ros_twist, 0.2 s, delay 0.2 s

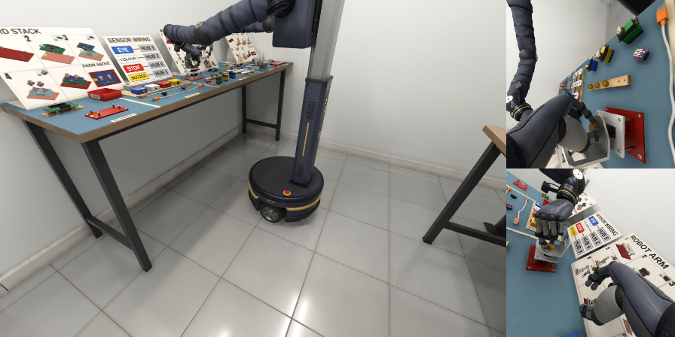R 705 -82 966, 15 22 -96, 55 79 26, 33, tips 15 23 125, 24 71 125, 7 71 125, -10 41 66, -22 39 60. L 646 98 927, 35 -36 -87, 70 72 -1, 4, tips 19 -34 123, 18 -62 125, 6 -44 64, -9 -42 56, -22 -42 51. Base. Camera -370 1202 1127, 39 -73 -55, -88 -48 2

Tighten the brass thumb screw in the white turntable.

right_twist: {linear: {x: 0.004, y: 0.004, z: 0.001}, angular: {x: 0.00, y: 0.00, z: 0.00}}
right_gripper: {position: 0.033}
right_thumb: {thumb_x: 0.000, thumb_y: 0.000, thumb_z: 0.000}
right_index: {index_x: 0.000, index_y: 0.000, index_z: 0.000}
right_middle: {middle_x: 0.000, middle_y: 0.000, middle_z: 0.000}
right_ring: {ring_x: 0.000, ring_y: 0.000, ring_z: 0.000}
right_little: {little_x: 0.000, little_y: 0.000, little_z: 0.000}
left_twist: {linear: {x: 0.000, y: 0.000, z: 0.000}, angular: {x: 0.00, y: 0.00, z: 0.00}}
left_gripper: {position: 0.012}
left_thumb: {thumb_x: -0.003, thumb_y: 0.007, thumb_z: 0.003}
left_index: {index_x: -0.002, index_y: -0.010, index_z: 0.000}
left_middle: {middle_x: 0.000, middle_y: 0.000, middle_z: 0.000}
left_ring: {ring_x: 0.000, ring_y: 0.000, ring_z: 0.000}
left_little: {little_x: 0.000, little_y: 0.000, little_z: 0.000}
cmd_vel: {linear: {x: 0.000, y: 0.000}, angular: {z: 0.00}}
